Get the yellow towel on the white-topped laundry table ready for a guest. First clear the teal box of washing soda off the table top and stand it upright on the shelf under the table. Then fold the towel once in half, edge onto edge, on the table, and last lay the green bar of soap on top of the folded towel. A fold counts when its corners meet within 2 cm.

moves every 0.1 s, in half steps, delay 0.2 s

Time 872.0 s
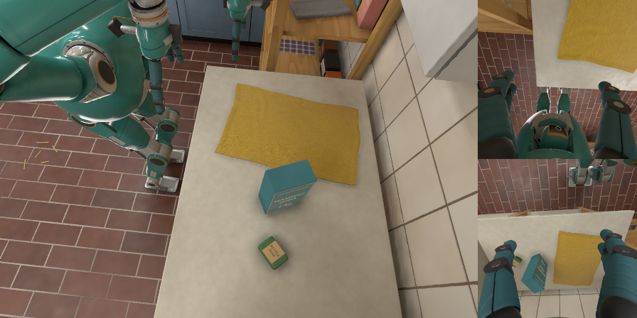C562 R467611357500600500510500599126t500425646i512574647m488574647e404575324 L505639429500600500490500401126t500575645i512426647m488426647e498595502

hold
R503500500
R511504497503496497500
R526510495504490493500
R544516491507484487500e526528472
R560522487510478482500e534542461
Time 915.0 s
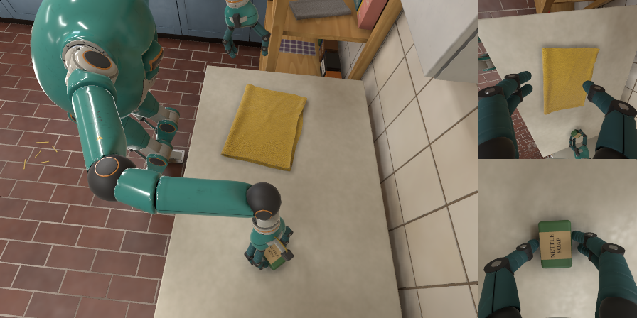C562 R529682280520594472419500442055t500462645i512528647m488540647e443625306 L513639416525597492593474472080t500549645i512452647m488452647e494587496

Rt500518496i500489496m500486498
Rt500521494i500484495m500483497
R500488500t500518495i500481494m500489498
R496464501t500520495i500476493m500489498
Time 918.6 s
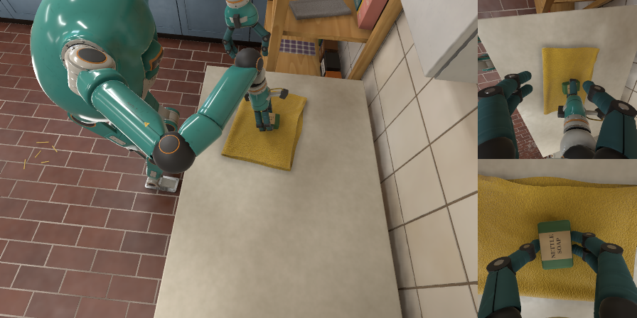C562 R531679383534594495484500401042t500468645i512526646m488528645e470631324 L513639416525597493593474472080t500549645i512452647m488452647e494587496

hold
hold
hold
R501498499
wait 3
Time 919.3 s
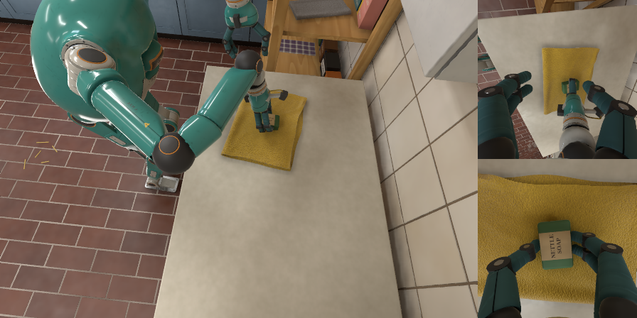C562 R531680383534594495484500401042t500468645i512526646m488528645e470631324 L513639416525597493593474472080t500549645i512452647m488452647e494587496

Rt500511498i500488497m500495499
Rt500501500i500499500m500499500
Rt500499500i500501500m500501500
Rt500498500i500503500m500503500
Rt500497500i500503500m500504500
Rt500492500i500512500m500508501
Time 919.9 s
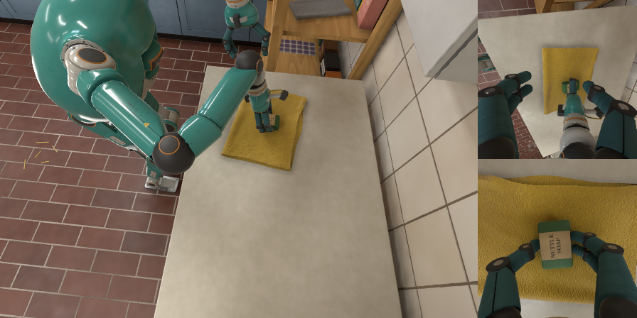C562 R531679383534594495484500401046t500466645i512528647m488529645e470631324 L513639416525597493593474472080t500549645i512452647m488452647e494587496

Rt500484500i500519500m500516501
Rt500478501i500525500m500523501
Rt500474500i500526499m500526500
Rt500477500i500527499m500528499
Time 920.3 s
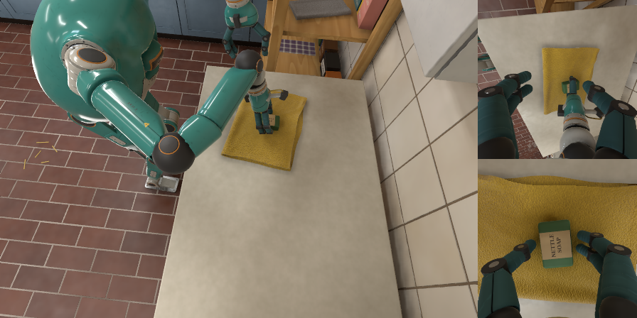C562 R531679383534594495484500401078t500450646i512546647m488545647e470631324 L513639416525597493593474472080t500549645i512452647m488452647e494587496

Rt500485500i500518499m500517500
Ri500511499m500512499
Rt500495499
Rt500498499i500501500m500502500
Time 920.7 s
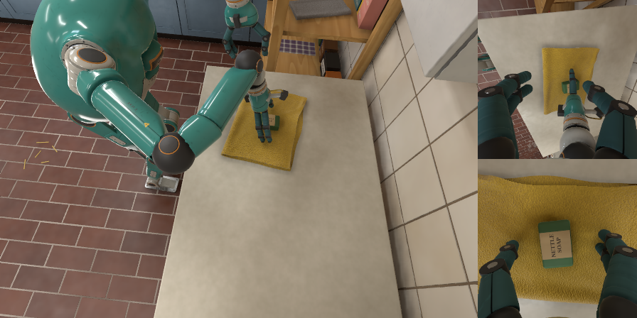C562 R531679383534594495484500401126t500428646i512572647m488571647e470631324 L513639416525597493593474472080t500549645i512452647m488452647e494587496

hold
hold
Rt500499500
hold
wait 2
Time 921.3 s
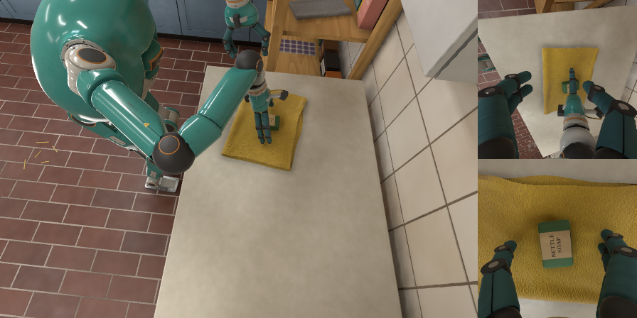C562 R531679383534594495484500401126t500425645i512574646m488574647e470631324 L513639416525597493593474472080t500549645i512452647m488452647e494587496

R500492500
R497478500
R494458500
R490442501
R479430498
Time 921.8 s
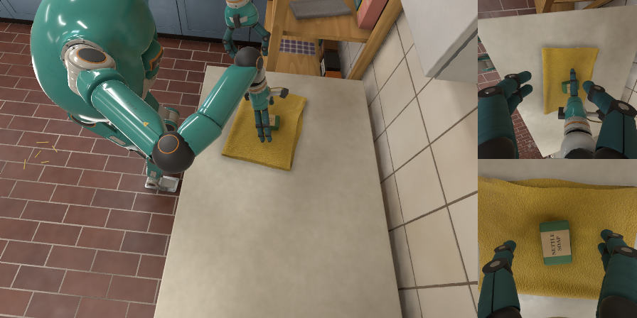C562 R531676383534594495484500401126t500425645i512574646m488574647e470630324 L513639416525597493593474472080t500549645i512452647m488452647e494587496

R462426490
R445430484
R434438481
R432448479
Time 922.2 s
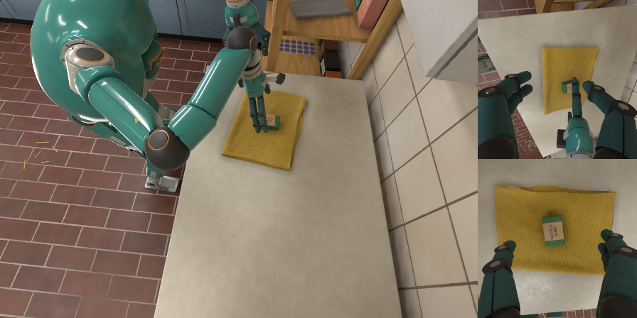C562 R525661382534594495484500401126t500425645i512574646m488574647e468623323 L513639416525597492593474472080t500549645i512452647m488452647e494587496

R435452479
R446460482
R459470487
R475482491499500501500
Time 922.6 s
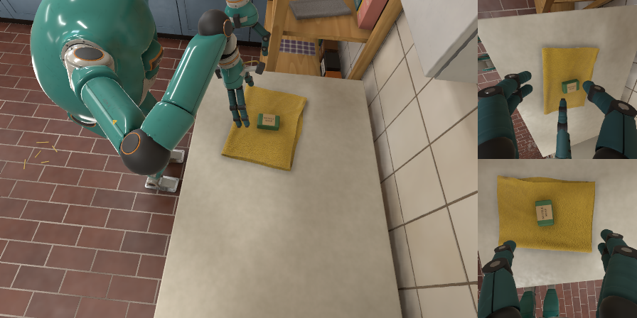C562 R510649377534594495484500401126t500425645i512574646m488574647e460616317 L513639416525597492593474472080t500549645i512452647m488452647e494587496

hold
hold
hold
hold
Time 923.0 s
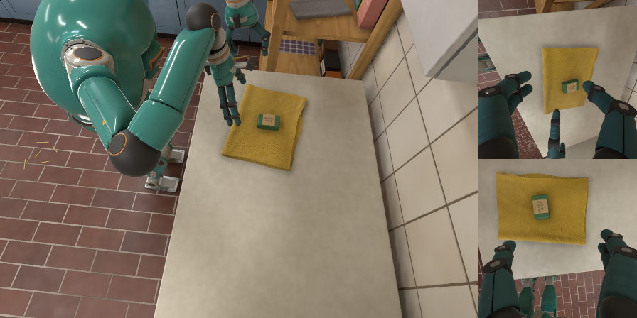C562 R506646376534594494484500401126t500425645i512574646m488574647e456614315 L513639416525597492593474472080t500549645i512452647m488452647e494587496

hold
hold
R500500500
hold
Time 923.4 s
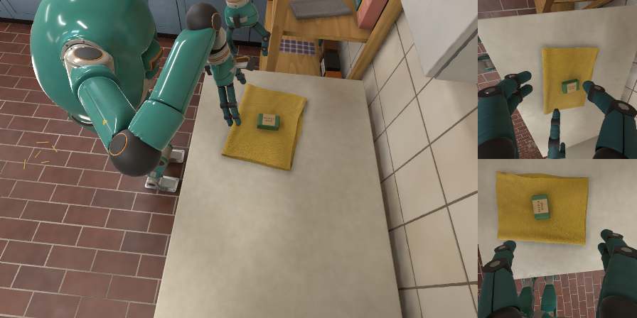C562 R506646376534594494484500401126t500425645i512574646m488574647e456614315 L513639416525597493593474472080t500549645i512452647m488452647e494587496

hold
hold
hold
hold
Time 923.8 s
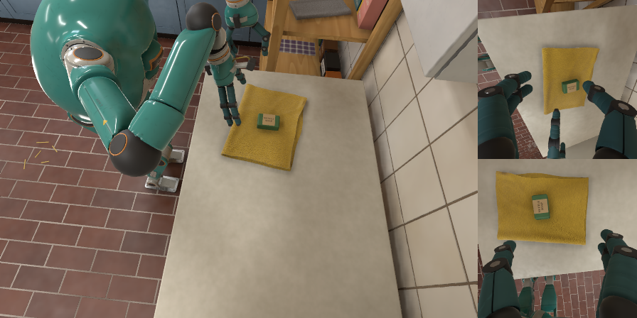C562 R506646376534594494484500401126t500425645i512574646m488574647e456614315 L513639416525597493593474472080t500549645i512452647m488452647e494587496

done
